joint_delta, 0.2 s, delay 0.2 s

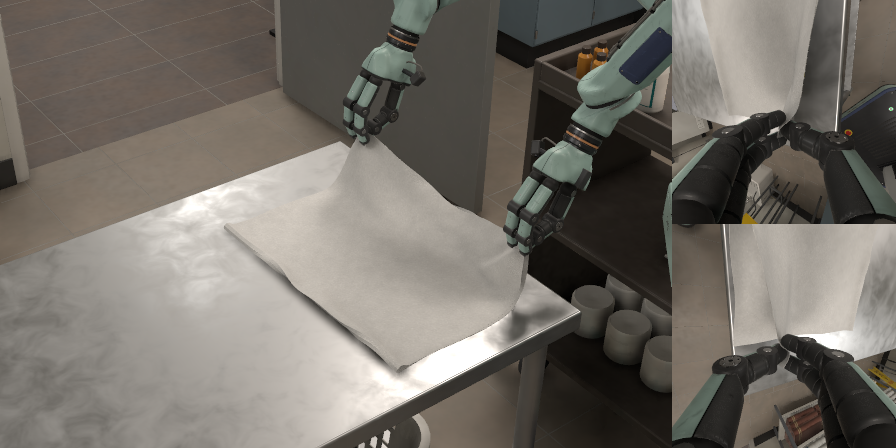R joints 35 46 25 76 -30 52 -71, 743 -382 111, 32 33 -89, 63 62 46, 0, tips 0 -7 178, 15 5 179, -15 9 178. L joints -77 56 -25 113 -48 51 116, 427 -77 104, 40 39 -83, -59 -58 -56, 0, tips 0 6 177, 15 -6 178, -15 -7 178. Torso joints 585. Camera 483 1478 1191, 14 -81 -57, -99 -17 0

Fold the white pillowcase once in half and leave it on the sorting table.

R498488510496508512496501t500527485i500480490m500480490 L547437507503513511427500t500475485i500520490m500519490
